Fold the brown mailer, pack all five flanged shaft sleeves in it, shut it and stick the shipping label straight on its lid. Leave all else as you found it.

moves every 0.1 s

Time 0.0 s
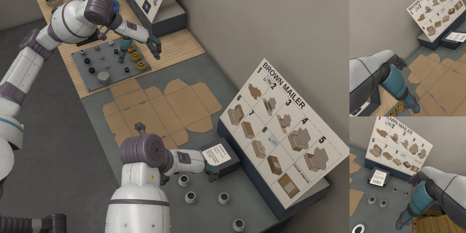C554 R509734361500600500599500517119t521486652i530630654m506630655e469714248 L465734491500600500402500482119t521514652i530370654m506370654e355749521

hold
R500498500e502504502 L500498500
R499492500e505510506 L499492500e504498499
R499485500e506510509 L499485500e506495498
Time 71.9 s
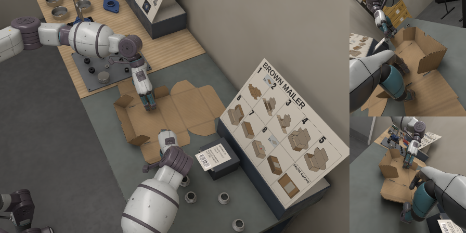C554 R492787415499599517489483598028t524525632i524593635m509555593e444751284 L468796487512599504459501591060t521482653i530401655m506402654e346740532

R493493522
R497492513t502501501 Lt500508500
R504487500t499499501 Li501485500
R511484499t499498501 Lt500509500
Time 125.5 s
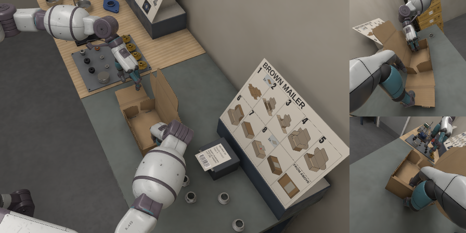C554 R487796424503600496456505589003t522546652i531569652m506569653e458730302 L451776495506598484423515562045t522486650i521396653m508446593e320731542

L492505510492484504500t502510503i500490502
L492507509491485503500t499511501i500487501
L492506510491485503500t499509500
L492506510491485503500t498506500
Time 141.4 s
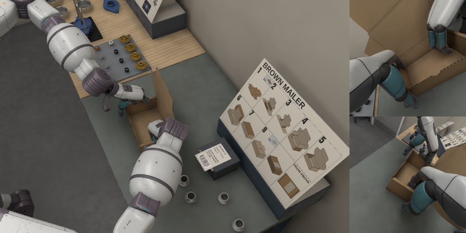C554 R484794425503600495461506592036t522530653i530587655m506586655e458729302 L458789469500600508407504462073t521506653i521379655m508446593e356699532

Ri500499500
Lm500498503
R503501502
R503490502
R502477501 Li499501500
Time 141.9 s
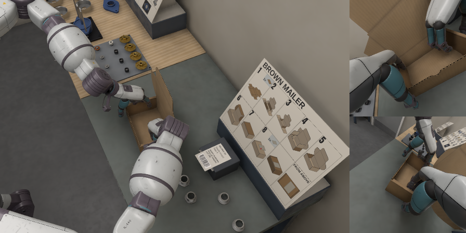C554 R485790425503600495461506592036t522530653i530586655m506586655e458729302 L458789469500600509407503463073t521506653i521379655m509445593e356699532

R502467501e503483496
R502464499e503481496 L499521502e504504499
R504471488e500485489
R506484478e496491480
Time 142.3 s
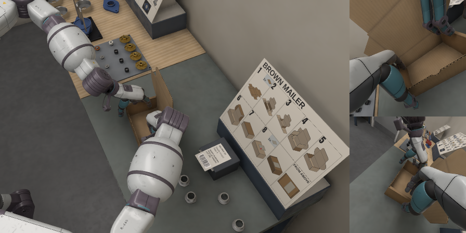C554 R485776421503600495461506592036t522530653i530586655m506586655e459721299 L458789470500600508407503463074t521506653i521379654m509445593e356698532

R506503483 Lm499499503
R505515495 Li499500500
R503524503 L499525502m499500503
R502526503 L499528502
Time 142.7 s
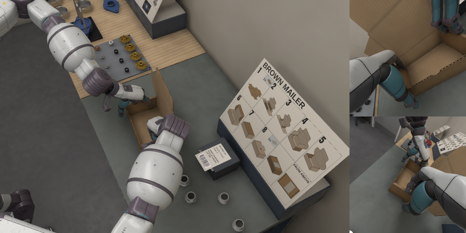C554 R485779419503600496461505592032t522530653i530583653m506583653e458723295 L458789470501600509407504462074t521506653i521379655m508445593e356698532

R503523501 L499525502i499500500
R504519500i500505502m500505502 L499519501i499500500
R505505500i500507502 L501507499
R504490499t500498500i500509502m499508502e501489499 L502495496m500501502e501490499
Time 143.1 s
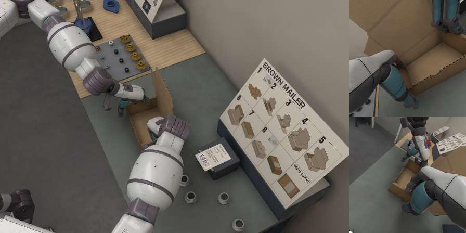C554 R485779418502600496461504592034t522530653i530585654m506585654e457724295 L458789469497600507407500462074t521506653i521378654m508445595e356698532

R504479496499504499500t500495500i500512502m499511502e499484492 L502486491e505486497
R503472491502509499500t500494500i500512501m500508500e496485483 L501477486e505485496
R502480484503514500500i500504500m500503500 L495468488i501500500m500500498e498483499
R504488481504517500500i500498499m500499499 L492461496500501500500t500499500i501502500e489479503
